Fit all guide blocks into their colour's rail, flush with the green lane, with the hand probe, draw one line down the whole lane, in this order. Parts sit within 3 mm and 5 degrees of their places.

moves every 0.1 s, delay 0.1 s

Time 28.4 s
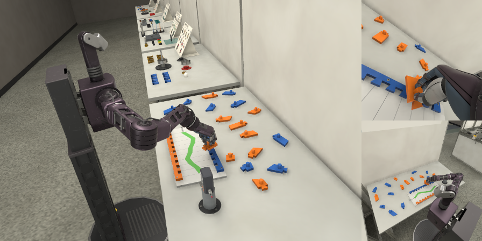C528 R511673518504600507600497494008t512528605i521548606m505548605r492535548l483532545e456617457

B508572429
B507570432
B507567434
B507563438
B506558443
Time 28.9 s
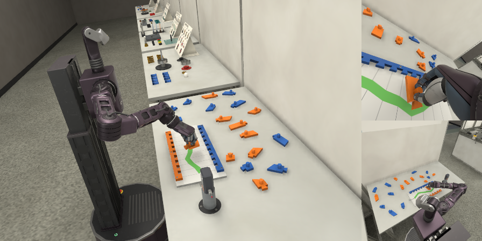C528 R489673525506600506595497468008t512528605i521548606m505548605r492535548l483532545e421617478

B506553448
B505547454
B504540461
B502533468
B502526474
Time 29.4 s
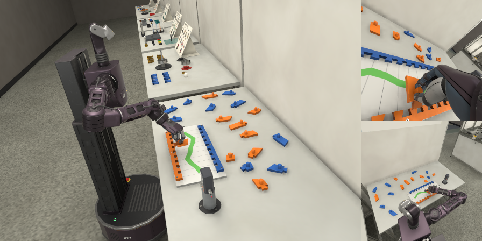C528 R478673531506600505588497453008t512528605i521548606m505548605r492535548l483532545e401617498

B501518482
B501511490
hold
hold
hold
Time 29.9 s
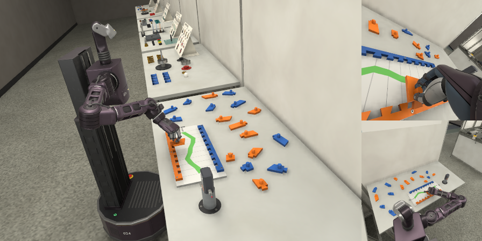C528 R474673533507600505585497448008t512528605i521548606m505548605r492535548l483532545e396617505

hold
hold
R503504498
R506509494500499500500
R505514495
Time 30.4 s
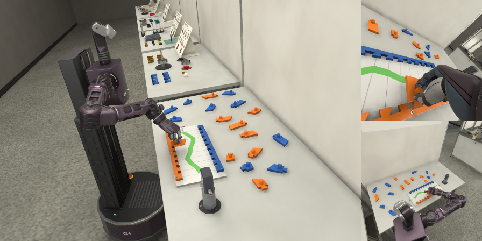C528 R475674533507600505586497448008t512528605i521548606m505548605r492535548l483532545e396617505

R502514498
R500510501
hold
hold
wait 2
R500502501
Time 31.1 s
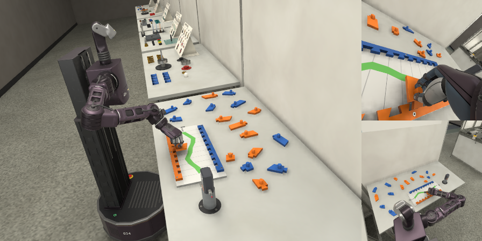C528 R476679532507600505586497449008t512528605i521548606m505548605r492535548l483532545e397618505

R500504501
hold
hold
hold
R500502501
R501504501
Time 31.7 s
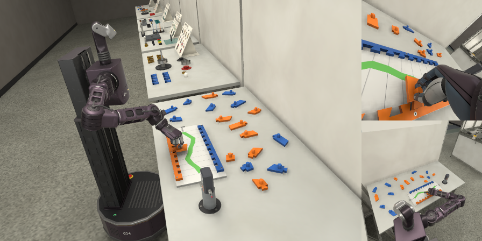C528 R476680532507600505586497449008t512528605i521548606m505548605r492535548l483532545e398618506

R501505501
R500505501
R499506501
R499506501
R500505501
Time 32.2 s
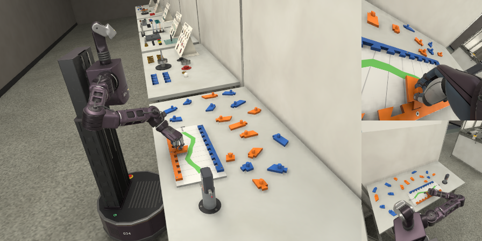C528 R476683532507600505586497449008t512528605i521548606m505548605r492535548l483532545e399619506

R500504501499501500500
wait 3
Rt501507499i499496499m500497499l500500501
Rt499500500i500499500m500499500l500500501
Rt500498500i500502500m500502500l501500500
Rt500496500i500504500m500504500l500500499
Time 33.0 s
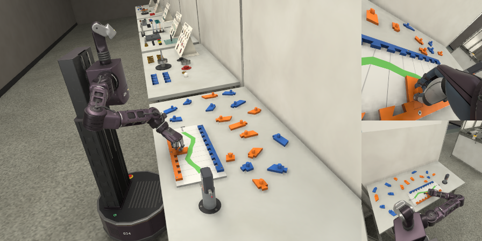C528 R476685532507600504585496448010t512526605i522549607m505549606r492535548l483532545e399619506

Rt501491499i501514499m500511499r500500501l500500501
Rt501491499i499514499m500511500r500499504l500500503
Rt500495500i498508499m500507500r500499503l500500502
Rt500499500i498501499r500499505l500500501
Rl500500501
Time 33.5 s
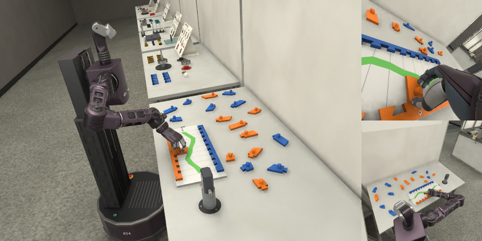C528 R476685532507600504585497448032t513517605i520562606m505561605r492534551l482532547e399619506

Rr500500504
Rr500500502l501500501
Rl501500501
R502492500l500500501
R506479499
R517475495500503501500
